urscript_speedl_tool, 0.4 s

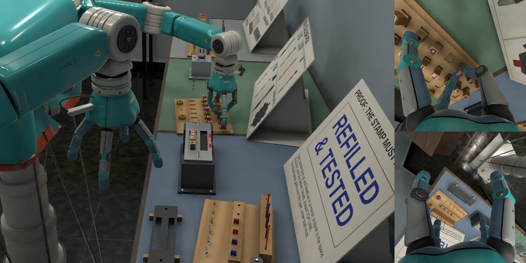R -118 427 659, 0 100 0, 9 0 100, 126, tips 0 -73 123, 72 0 123, 0 72 123, -72 0 123. L 102 641 1276, 0 100 1, 100 0 7, 7, tips 0 10 123, 88 0 115, 0 -10 123, -85 0 117. Base. Camera 678, 2 49 87, 100 -5 0

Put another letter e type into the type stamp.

speedl(in_tool([0.000, 0.000, 0.000, 0.00, 0.00, 0.00]), a=5) # right
rq_move(0) # right
set_thumb([0.000, 0.000, 0.000]) # right
set_index([0.000, 0.000, 0.000]) # right
set_middle([0.000, 0.000, 0.000]) # right
set_ring([0.000, 0.000, 0.000]) # right
speedl(in_tool([-0.004, -0.001, -0.135, -0.05, -0.03, 0.02]), a=5) # left
rq_move(255) # left
set_thumb([0.000, 0.000, 0.000]) # left
set_index([-0.014, 0.000, 0.007]) # left
set_middle([0.000, 0.000, 0.000]) # left
set_ring([0.009, 0.000, 0.006]) # left
set_base([0.000, 0.000, 0.000])
